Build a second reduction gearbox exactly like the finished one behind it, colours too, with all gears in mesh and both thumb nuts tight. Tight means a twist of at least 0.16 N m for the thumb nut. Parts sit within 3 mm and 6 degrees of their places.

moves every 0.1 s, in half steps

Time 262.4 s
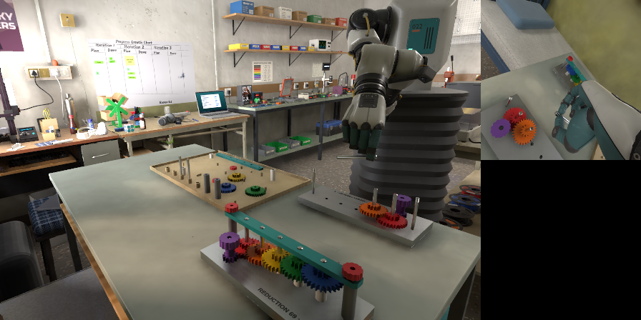C518 R567553393500600500454500411000t518536607i520553608m507545565r490542557l478541552e606537481

B537540486
B531534488
B523525491
B514515495
hold
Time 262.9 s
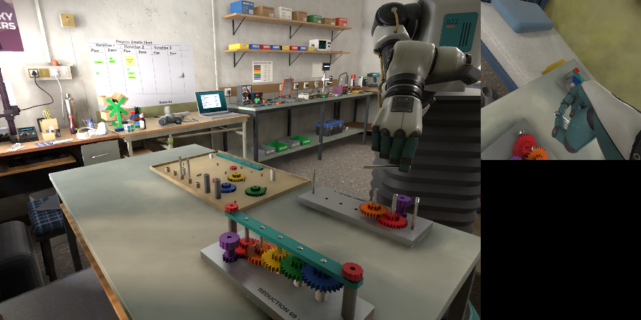C518 R574553378500600500451500413000t518536607i520553608m507545565r490542557l478541552e616537466

hold
hold
hold
hold
hold
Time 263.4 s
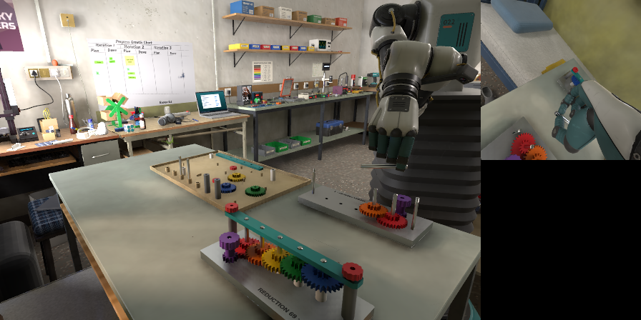C518 R573553379500600500451500413000t518536607i520553608m507545565r490542557l478541552e616537465

hold
hold
hold
B500501499
R504496500 B502504492
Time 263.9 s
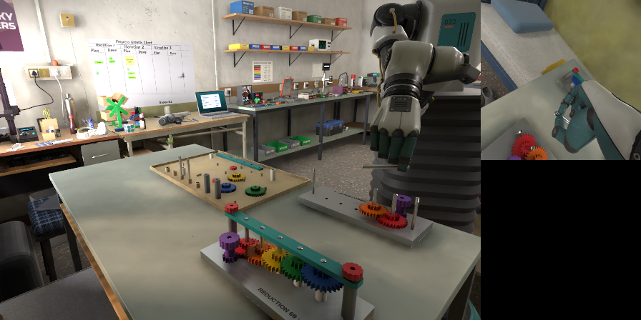C518 R573553379500600500451500413000t518536607i520553608m507545565r490542557l478541552e616537465

B505509482
R506496498 B508515470
B511520458
B515525448
B517530439
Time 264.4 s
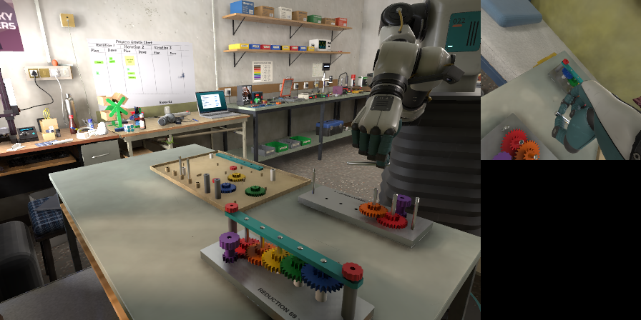C518 R565553384500600500441500420000t518536607i520553608m507545565r490542557l478541552e618537464

B519533431
B521535426
B523538422
B524539419
B523538421
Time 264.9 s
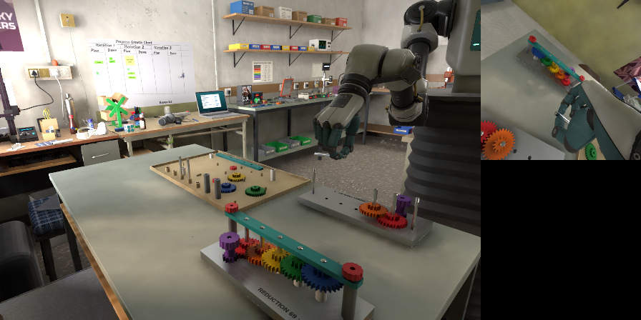C518 R550553400500600500421500439000t518536607i520553608m507545565r490542557l478541552e622537463

B523538421
B521535426
B520533430
Rt500504498i500497498 B518530436
B515526446
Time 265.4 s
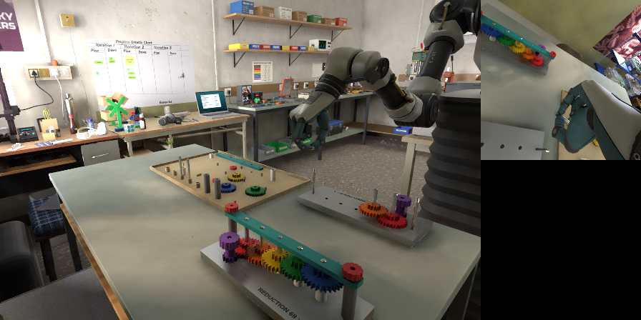C518 R539553419500600500408500462000t518536607i519553608m507545565r490542557l478541552e626537461

B512522456
B509517466
B506511477
B503505489
hold
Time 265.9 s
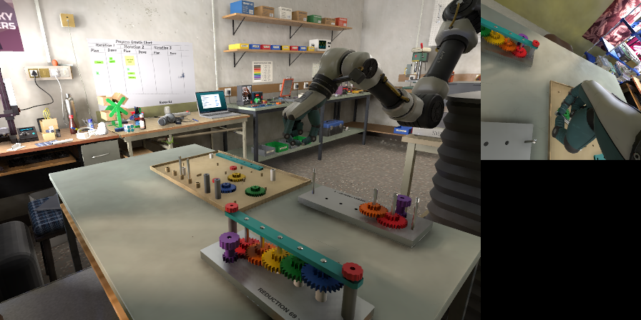C518 R536553427500600500404500472000t518536607i519554608m507545565r490542557l478541552e627537459

hold
hold
hold
hold
R503496497498500501500
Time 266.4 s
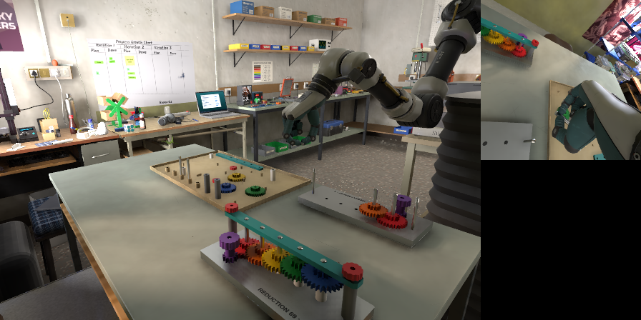C518 R536553427500600500404500472000t518536607i519554608m507545565r490542557l478541552e627537459

R503496497496500502500
R504496498496500502500
R503494497494500502500
R502494495494500502500
R504494494493498503500
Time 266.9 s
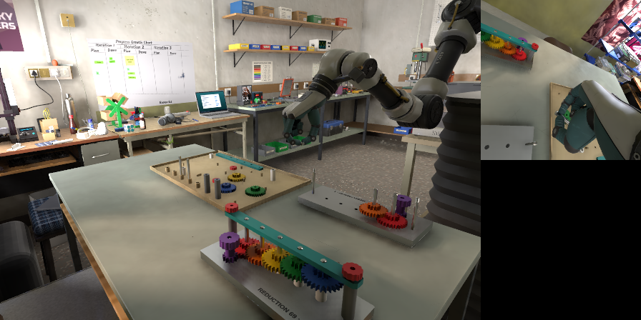C518 R536553427499600496404498473000t518536607i519554608m507545565r490542557l478541552e628538460

R506494493491498504500
R508492492488500503500
R507492491486500503500
R507494491486498503500
R509494490484498504500
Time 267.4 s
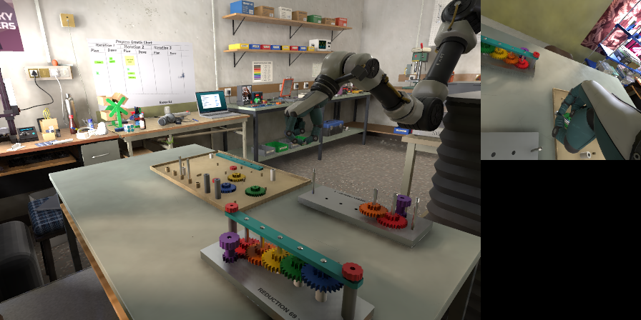C518 R537552424496599485404492472000t518536607i519554608m507545565r490542557l478541552e630540462

R511492489481498506500
R513488488478498505500
R514488486476498504500
R517486484476498504500
R519486483474498504500
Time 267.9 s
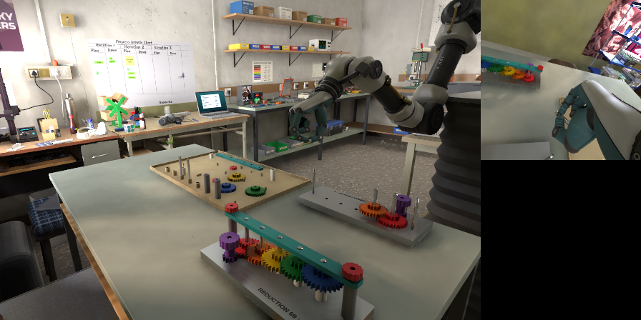C518 R539550420493594467405483473000t518536607i519554608m507545565r490542557l478541552e634543467

R521486483473496503500
R523488482472496501500
R523488482470496500500
R524490484469496498500
R524492486468496496500
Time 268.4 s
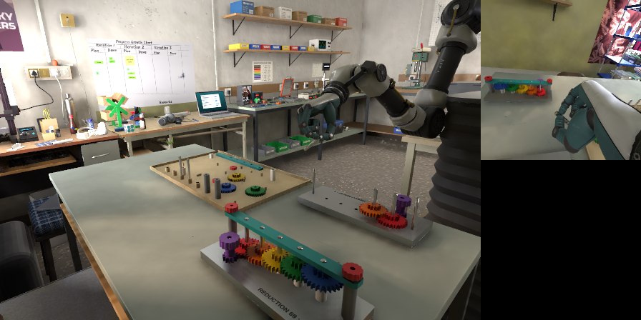C518 R544547415494583444406476475000t518536607i519554608m507545565r490542557l478541552e639547472

R526492485469498493500
R528494484468498491500
R529496486468496491500
R530498488468496490500
R530500488469498489500
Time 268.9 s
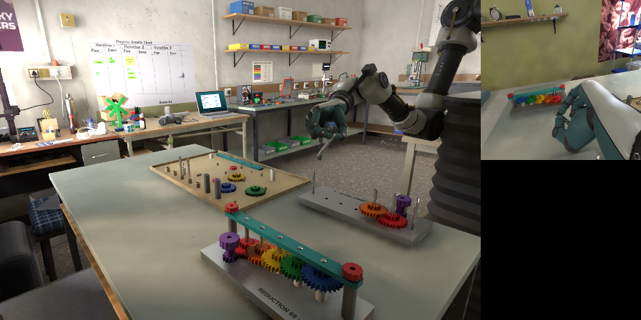C518 R551546411501564423405476480000t518536607i519554608m507545565r490542557l478541552e644551479

R528502489471498486500
R528502489472498484500
R524504490474500485500
R523504488474500485500
R525506487474500485500
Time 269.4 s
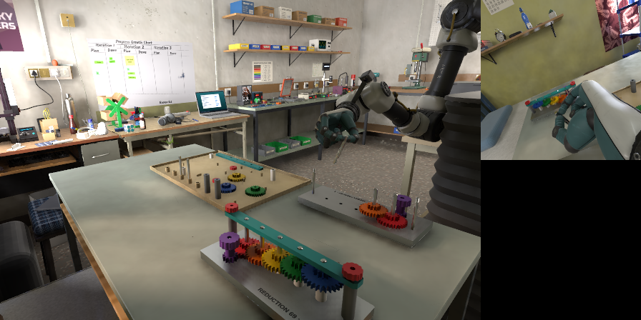C518 R558546407508543410403485484000t518536607i519554608m507545565r490542557l478541552e650553483

R524504490476500484500
R523506493479500485500
R518504492481500486500
R517506493484502487500
R515502494485502489500
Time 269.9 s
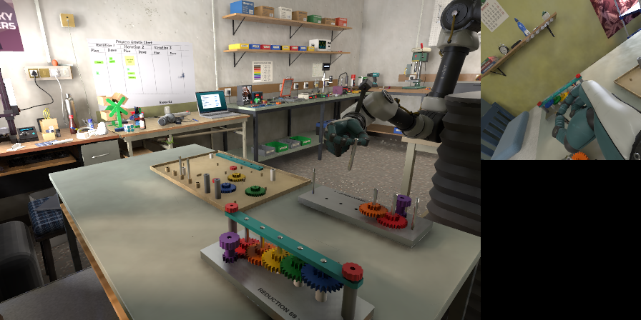C518 R563548405512524404401495487000t518536607i519554608m507545565r490542557l478541552e655554485

R513502495487502490500
R511500495489500489500
R508500494490500491500
R508500494491500495500
R508502494494502496500
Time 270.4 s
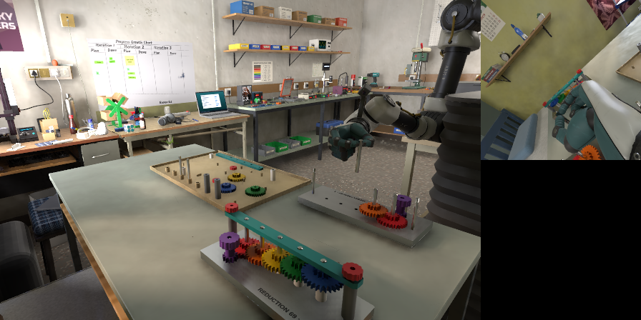C518 R565548404513513402401501487000t518536607i519554608m507545565r490542557l478541552e657554485

R507500497496502495500
R506500498496500495500
R504500498497500497500
R504500498497500499500
R504502498
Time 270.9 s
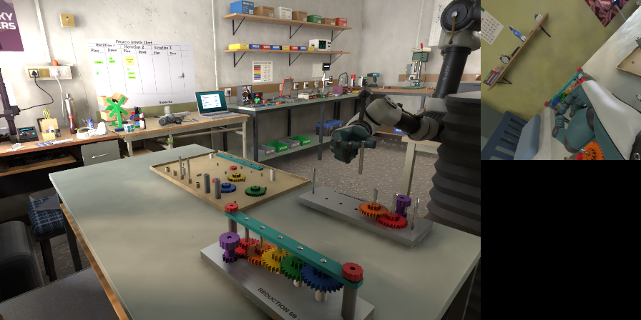C518 R566549404512509401401504488000t518536607i519554608m507545565r490542557l478541552e659554485

R502506499
R501512497
R501518497
R502522499
R503524501
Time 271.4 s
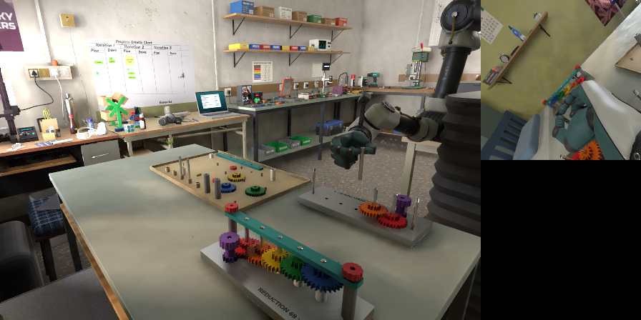C518 R566553404512509401401504488000t518536607i519554608m507545565r490542557l478541552e659554486

R504524500
R503524497
R501524497
R499518498
R502516499
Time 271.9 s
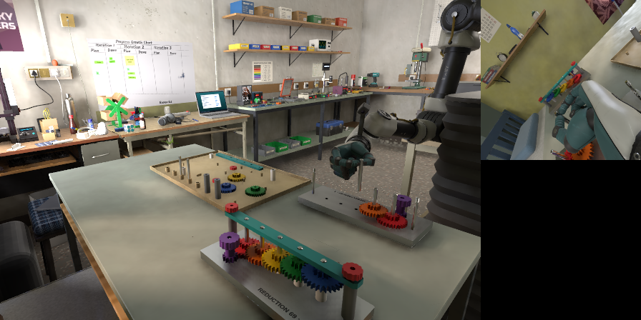C518 R566559404512509401401504488000t518536607i519554608m507545565r490542557l478541552e658554487

R501510497
R501506497
Rt499503498i501496498
hold
hold
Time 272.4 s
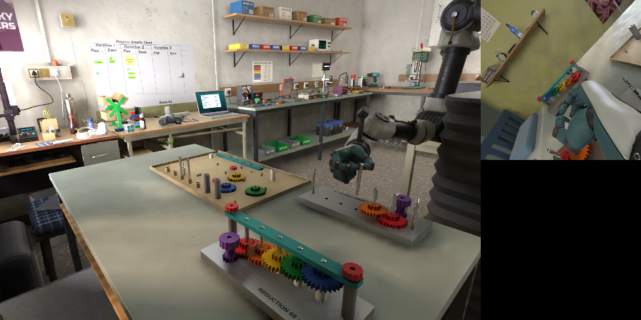C518 R566561403512509401401504488000t517536606i519554608m507545565r490542557l478541552e658554487

hold
R502498499
R502502499498500501500
R502508499497500503500
R502510499495500504500
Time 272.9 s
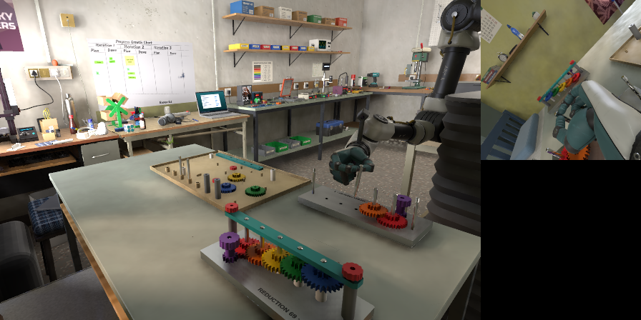C518 R566562403512508401401502488000t517536606i519554608m507545565r490542557l478541552e658554488

R502510499495500504500
R502510499493500505500
R502510499495500504500
R502510499495500504500
R503510501
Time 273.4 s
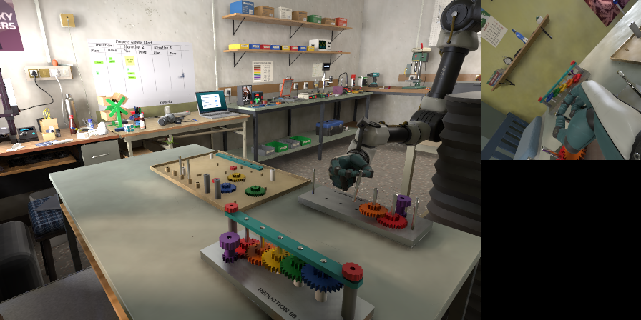C518 R566566404512503401401498488000t517536606i519554608m507545565r490542557l478541552e656554490

R501510502
R503510501
R502508499
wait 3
R502498499
hold
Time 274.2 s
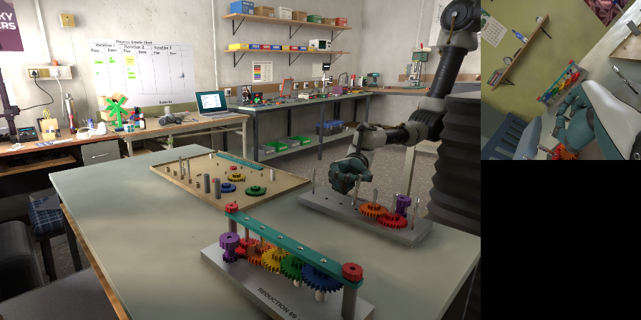C518 R566568404512503401401498488000t517536606i519554608m507545565r490542557l478541552e655554490

R502498499498500501500
hold
hold
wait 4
Rt501503499i501496497
hold
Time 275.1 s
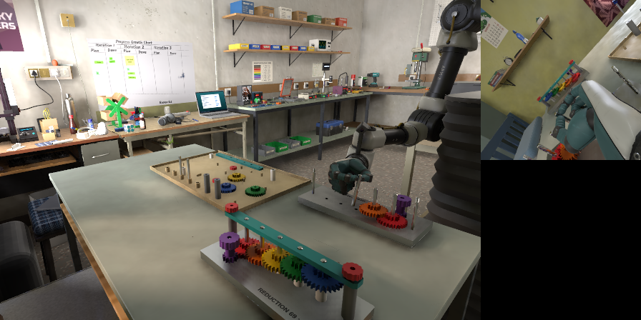C518 R566568404512502401401497488000t517536606i519554608m507545565r490542557l478541552e655554491

hold
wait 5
R501496497
R501498497
R503498497502500499500
R506500498
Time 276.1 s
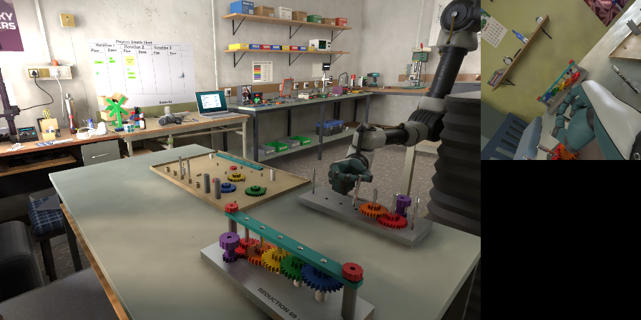C518 R566568404512503401401498488000t518536606i520553608m507545565r490542557l478541552e655554490

R507500497
R507500497499500498500
R505500496
R503500497501500497500
R503500497
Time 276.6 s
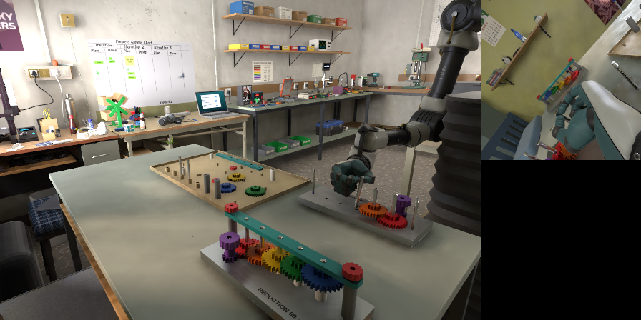C518 R567569403512503401401500488000t518536606i520553608m507545565r490542557l478541552e656554490

hold
hold
R502498499
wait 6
R501498497
hold
R501498497
R501500497
hold
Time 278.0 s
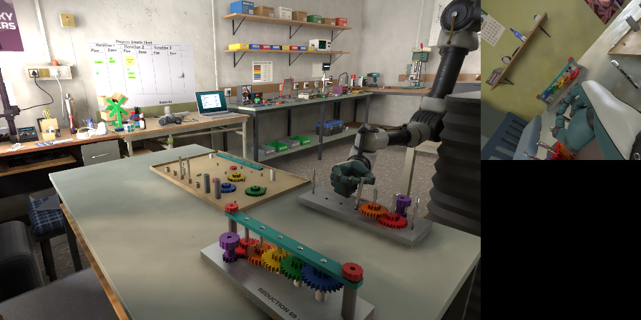C518 R567570403512503401401500488000t518536606i520553608m507545565r490542557l478541552e656554489

R502500499
hold
R503500501
R502500499
hold
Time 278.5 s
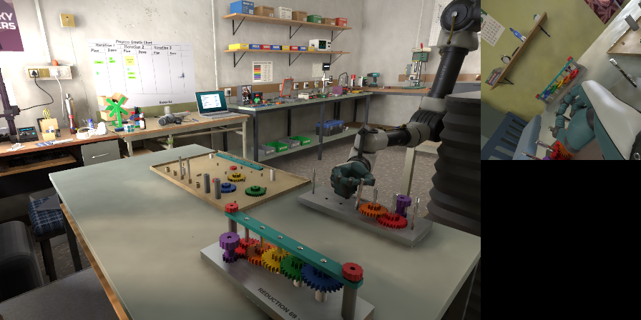C518 R567570403512503401401500488000t518536606i520553608m507545565r490542557l478541552e656554490

R501498497
R502498499
hold
R502498499
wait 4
R502498499
hold
R503500501
R501500502
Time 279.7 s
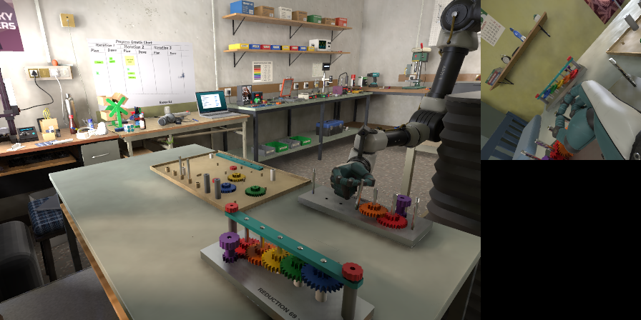C518 R567571403512503401401500488000t518536606i520553608m507545565r490542557l478541552e656554490

R500500500
R497500499
hold
R500500500
hold
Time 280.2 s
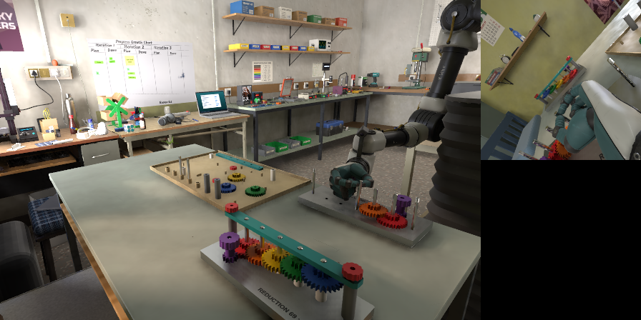C518 R567572403512503401401500488000t518536606i520553607m507545565r490542557l478541552e655554490

R501498502
R499500503
hold
R500500500
R500500500
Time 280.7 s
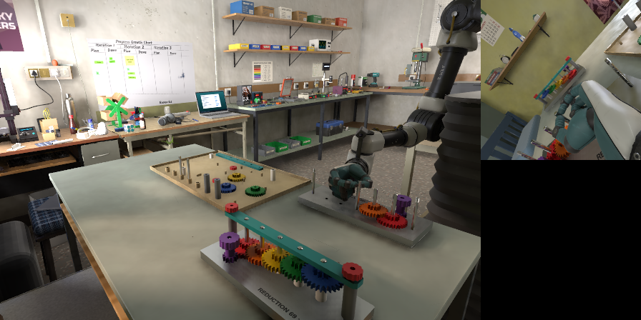C518 R566572404512503401401500488000t518536606i520553607m507545565r490542557l478541552e654554490

R500500500
R499500498
R501500497
R502502499
hold
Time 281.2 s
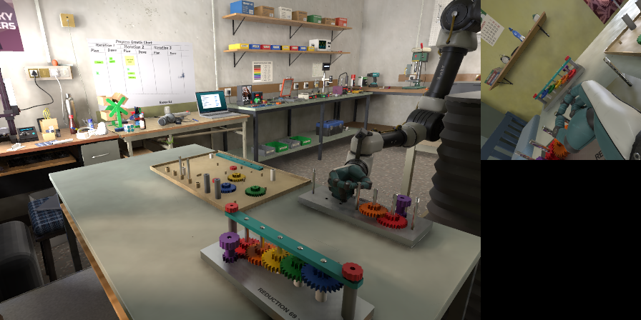C518 R566573404512503401401500488000t518536606i520553607m507545565r490542557l478541552e654554491

hold
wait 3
Rt501502499i500498499
Rt499500500i500499500
Rt500498500i500502500
Rt500495502i500505500
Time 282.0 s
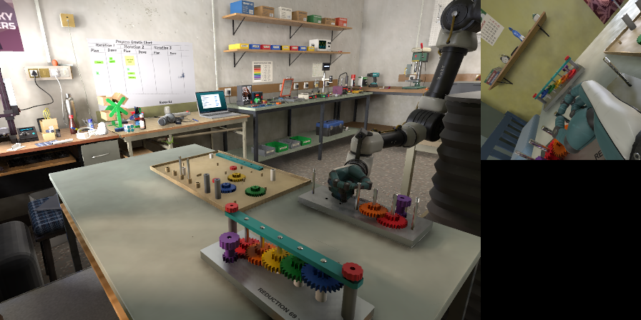C518 R566573404512503401401500488000t518535607i520554608m507545565r490542557l478541552e654554491

Rt500489500i499513500m500499502r500500502l500500502
Rt500493499m500499505
Ri498507500m500499507r500498506l501498505
Rm499500506l500499503
R502496499m499500504r500500503l500500503
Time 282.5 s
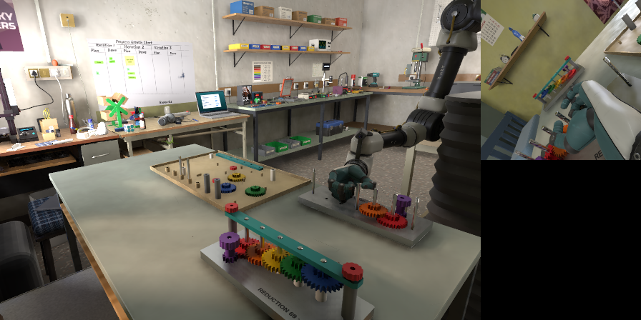C518 R566573404512503401401500488013t518527606i518566608m507543572r490540563l479540556e654554491

Rr500500502l500500502
R502492499m500500501r500500502
R502486499m500500501
R502474499r500500502l500500501
R503460501
